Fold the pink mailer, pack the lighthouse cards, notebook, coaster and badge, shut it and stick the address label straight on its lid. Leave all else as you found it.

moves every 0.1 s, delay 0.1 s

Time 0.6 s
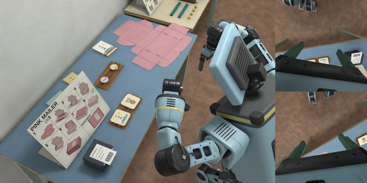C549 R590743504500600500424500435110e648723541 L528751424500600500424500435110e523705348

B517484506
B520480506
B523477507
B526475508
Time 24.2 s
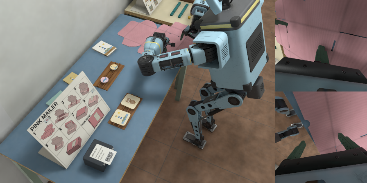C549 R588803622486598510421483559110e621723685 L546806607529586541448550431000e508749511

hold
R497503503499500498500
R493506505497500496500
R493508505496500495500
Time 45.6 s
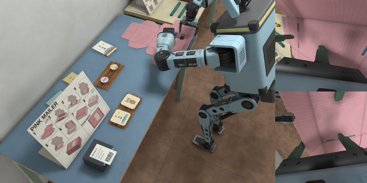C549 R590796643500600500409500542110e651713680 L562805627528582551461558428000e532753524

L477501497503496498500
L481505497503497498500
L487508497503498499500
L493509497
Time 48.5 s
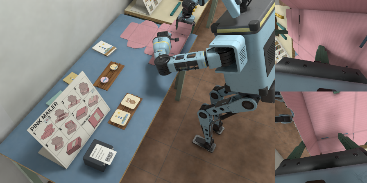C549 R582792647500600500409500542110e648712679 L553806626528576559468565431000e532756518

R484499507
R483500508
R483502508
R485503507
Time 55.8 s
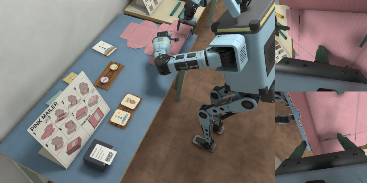C549 R585794644494600503409494541097e649712679 L552806626528576559468565431000e532755518

R509508497504500510461
R508508497504500510500
R507507498504500509500
R503504499
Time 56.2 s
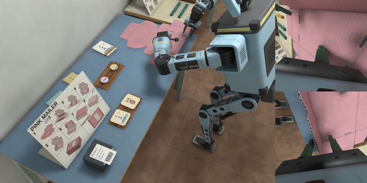C549 R589797643480598509411478541050e655713682 L552806626528576559468565431000e532755518

R500502500501500502500
hold
R499502501500500499460
R499501501500500499460
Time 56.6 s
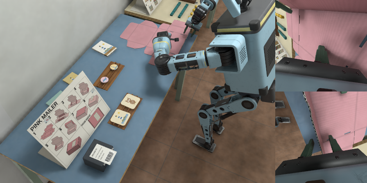C549 R590798642476597511412474540050e657714682 L552806626528576559468565431000e532755518

R499501501500500500460
R499501501500500500471
hold
hold
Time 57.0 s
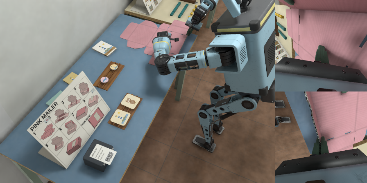C549 R591798642477597511412474540003e657714682 L552806626528576559468565431000e532755518

hold
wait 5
L499509498
L498502498
L499497498
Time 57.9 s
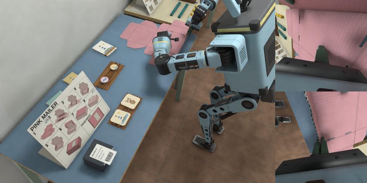C549 R590798642477597511412475540003e656714682 L552806626527576558468564430000e532755518

R498501501 L499493499498500500500
R500500498500502500500 L500494499499502500500
R500500495500502500500 L500498498500504500500
R500500492500503500500 L501501497500504500500
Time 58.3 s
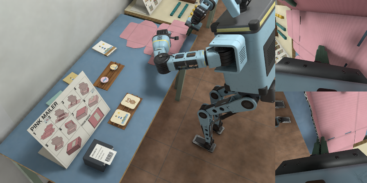C549 R590798642477597511413474541003e656714682 L552804626528578556467563430000e531753518

R500499488500504500500 L501501496500504500500
R501499485499506500500 L501501496500505500500
R501500483499507500500 L500502496500505500500
R501501483500507500500 L500502497499505500500
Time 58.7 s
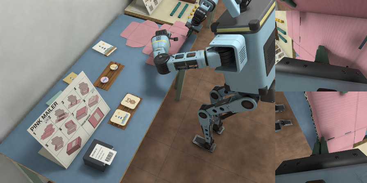C549 R590797637478597513416474548003e652715681 L552804624532578554462563432000e531753518

R500501483500506500500e484500493 L500502497499504500500
R500500484499505500500 L500502496500504500500
R500500485499504500500 L500502495500505500500
R499499489499503500500 L500501496500505500500
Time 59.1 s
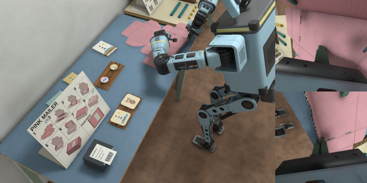C549 R590797630479597515421474555003e646715678 L552805622535578552458563435000e531754517

R499500494500502500500 L500502497500504500500
hold
L500500499500501500500
hold
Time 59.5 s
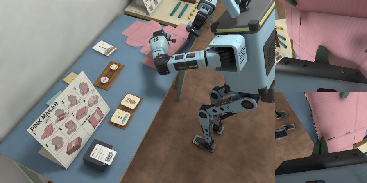C549 R590797627480597515422474557003e643715677 L552805621538578550454563437000e531754517

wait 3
R501500499
R501500498
hold
hold
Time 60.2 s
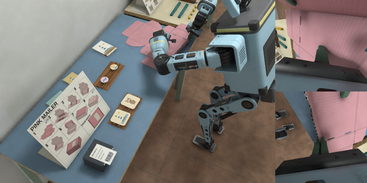C549 R590797627480597516422474557003e643715677 L552805621538578550454563437000e531754517

hold
L500502500
L500505500
L500507500
L500509500
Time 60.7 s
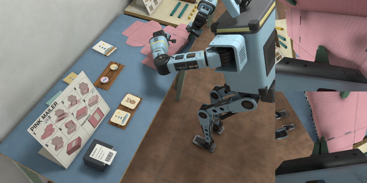C549 R590797627480597516422474557003e643715677 L552805621538578550454563437000e532754517

R500499500 L500511500
L500512500
L500512500
L500513500
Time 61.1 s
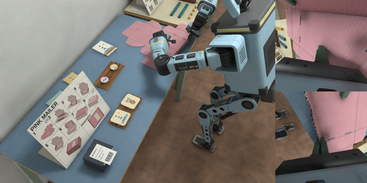C549 R590798627479597516422474557003e643716676 L552806621538577551455564438000e532755517

L500513500
L500514500
hold
R500498500499501500500
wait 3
R500498500499500500500
L500514500
hold
hold
R499501501
hold
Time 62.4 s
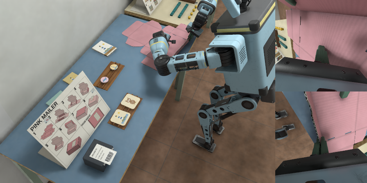C549 R590798627480597516422474557003e643716677 L552806621539577551455564438000e532755517

hold
hold
R499501501500500500517
hold
hold
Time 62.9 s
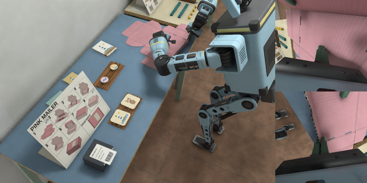C549 R590798627479597516422474557011e643716677 L552806621539577551455564438000e532755517

hold
R501493500499500500504
R506475498
R510463498
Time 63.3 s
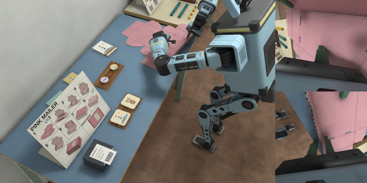C549 R591796626479597515422475557024e643716677 L552806621539577551455564438000e532755517

R511464500498500499500
R509473505494500498496e523485508
R504482512490499498500
R500489520487499498496
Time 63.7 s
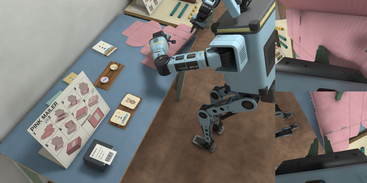C549 R595781627480598509422479559020e651708679 L552806621539577551455564438000e532755517

R496492526485499498500
R492494532484499498496
R487496538485499498500
R486498535488499498500
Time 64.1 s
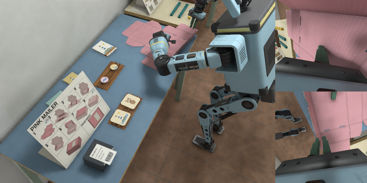C549 R594778639483598488421494561012e666710685 L552806621539577551455564438000e532755517

R491499520493499499500
hold
R499501502
hold
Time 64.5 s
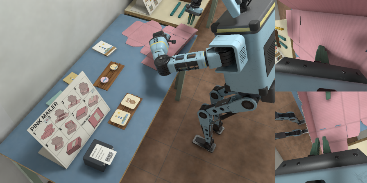C549 R591777646484596479420500560012e671714686 L552806621539577551455564438000e532755517

L501514499
L502514498 B502500500
L503514497 B504499500
L504514495 B506499500
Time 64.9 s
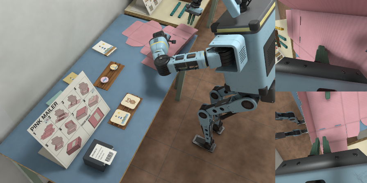C549 R591777646484596479420500560012e670714686 L552806621538577551454564438000e532755517

L506514494 B508498500
L507514492 B510498500
L508514491 B511497500
L509514490 B513497500
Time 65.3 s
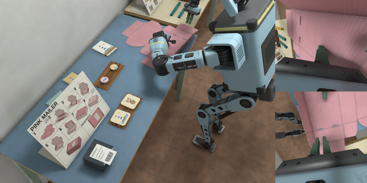C549 R588777649484596479420500560012e668714688 L552806621538577551455564438000e529755517

L510514489 B514497500
L510514489 B515497500
L510514488 B515497500
L510514488 B515497500
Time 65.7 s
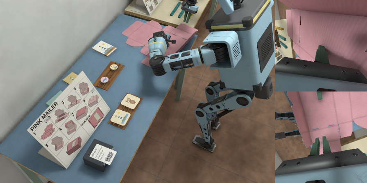C549 R584777654484596479420500560012e664714693 L552806621538577551455564438000e525755517

L510514488 B515496500
L509514489 B515496500
R499501501 L509514490 B515497500
L508514491 B513498500
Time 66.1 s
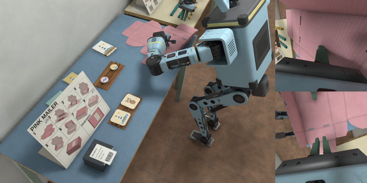C549 R580777659484596479420500560012e660714698 L552806621538577551455564438000e520756518

L507514492 B512498500
L506514493 B510498500
L504514494 B508498500
L502514496 B506498500
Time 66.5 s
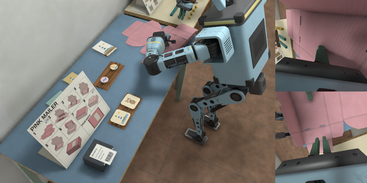C549 R576777662484596479420500560012e656714702 L552806622539577551455564438000e516756518

L501514497 B505499500
hold
hold
L498514501
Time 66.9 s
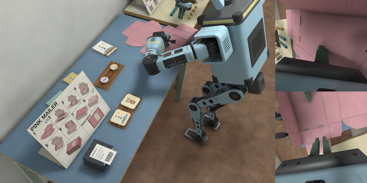C549 R575777664484596479420500560012e655714704 L552806622539577551455564438000e515756519

hold
L498513501
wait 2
R487502517498500503503
R475504532496501505497
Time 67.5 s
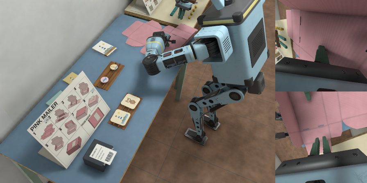C549 R575777664484596479420500560012e655714703 L552806622539577551455564438000e515756519

R471507537495501506500
R472510534495501507493
R473512533495502507500
R474512531495502507500e491511499
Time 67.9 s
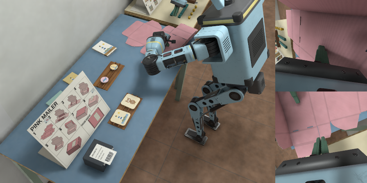C549 R565779677475593473421497561004e654719704 L552806622539577551455564438000e515756519

R474513530495501507500
R475515528496501507495
R476517526496501507500
R478518524495501506500
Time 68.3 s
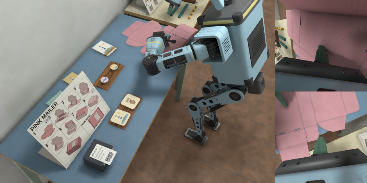C549 R554785690466588467423493563000e649725703 L552806622539577551455564438000e515756519

R479522522496501504500
R479527520497501503500
R480532518497500503500
R482533516498500502500
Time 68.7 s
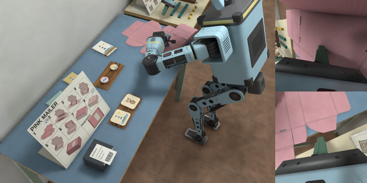C549 R545794700459583462424492564000e640733700 L552806622539577551455564438000e515756519

R489523509
R495509503
hold
hold
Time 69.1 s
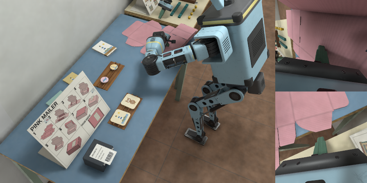C549 R541803704458582460424492564000e633740696 L552806622539577551455564438000e515756519

hold
hold
R499502502
R498503502
hold
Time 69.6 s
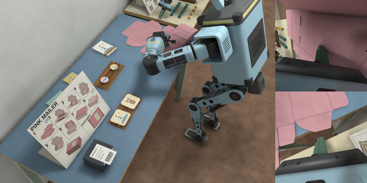C549 R541803704458582461424491564000e633740696 L552806622539577551455564438000e515756519

hold
hold
R496505500
R493510498
R492512496499500500500
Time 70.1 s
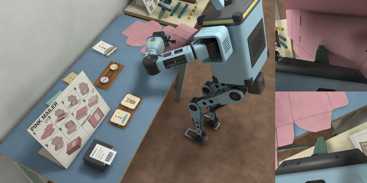C549 R540804704458582461424491564000e632740695 L552806622539577551455564438000e515756519

R492511496
R492511496
R492511496
R493511496500501500500
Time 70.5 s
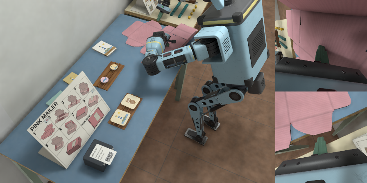C549 R537808701458581460424492564000e628743693 L552806622539577551455564438000e515756519

R494512494
R494513494500500500500
R494511494
R495502496499500501500
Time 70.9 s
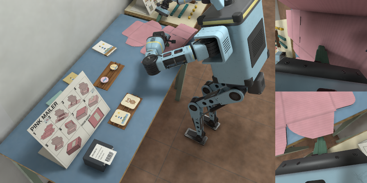C549 R534813699457581460424492565000e625746690 L552806622539577551455564438000e515756519

R497493499498500502500
R498488500495500504500
R497488498493500505500
R495489496491500506500
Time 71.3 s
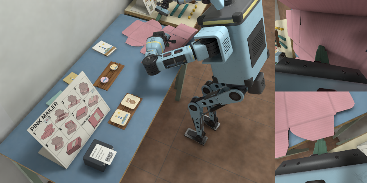C549 R534809698454577457425491565000e626746691 L552806622539577551455564438000e515756519

R494489495491500506500
R495489494491500506500
R495487493491500506500
R495487493491500506500
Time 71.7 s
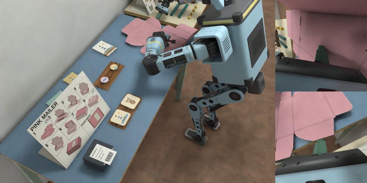C549 R532804696447567448426493566000e627748691 L551806622539577551455564438000e515756519

R496487492491499507500
R497487492491499507500
R498488493490499506500
R498488493490498505500
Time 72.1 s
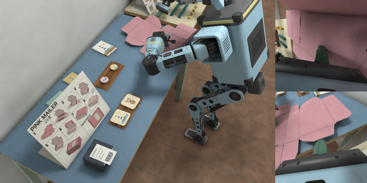C549 R531798693441554440426494567000e629750691 L551806622539577551455564438000e515756519

R498488494491498505500
R498487493491499506500
R499488494491499506500
R499493497494499503500
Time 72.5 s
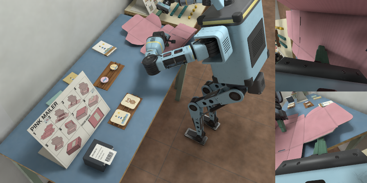C549 R531793690439541432425497566000e629752690 L551806622538577551455564438000e515756519

hold
R499500500
hold
hold
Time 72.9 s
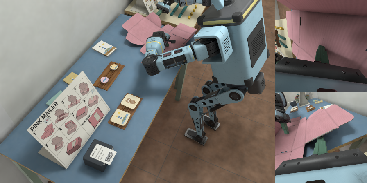C549 R531791690439538430424497565000e629753690 L551806622538577551455564438000e515756519

hold
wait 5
R495507498
R492513496500499501500
R491514494
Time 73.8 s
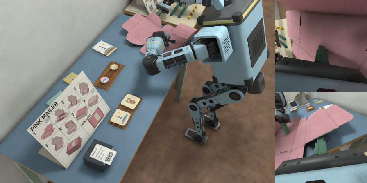C549 R531792690438538431425497566000e629753689 L551806622538577551455564438000e515756519

R491513492499499500500
R491512491e482500486
R489512490
R488510490499499500500
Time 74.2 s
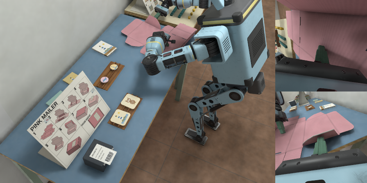C549 R527797687439536430424497565000e621754684 L551806622538577551455564438000e515756519

R489509489
R494498491498499501500
R499487493497499501500
R504479494496498502500
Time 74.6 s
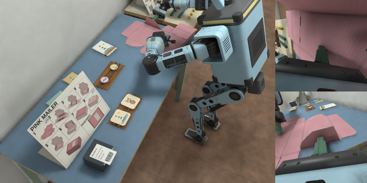C549 R524799683439534429423498564000e615754678 L551806622539577551455564438000e515756519

R506477493496497502500
R507479493495496502500
R508480493495496502500
R509481492495496501500
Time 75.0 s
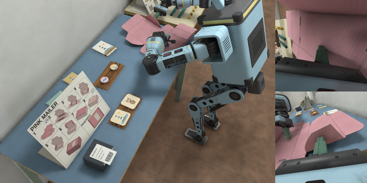C549 R526789680441529424421499561000e623754686 L551806622538577551455564438000e515756519

R510481491496495501500
R511482490497495501500
R512485491498496500500
R508492495
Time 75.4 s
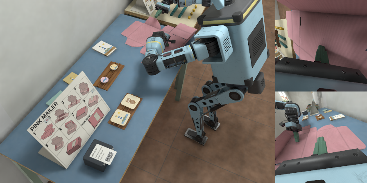C549 R531781676446523419417501556000e629753690 L551806622539577551455564438000e515756519

R502498499499499500500
hold
hold
R498501504499504495514
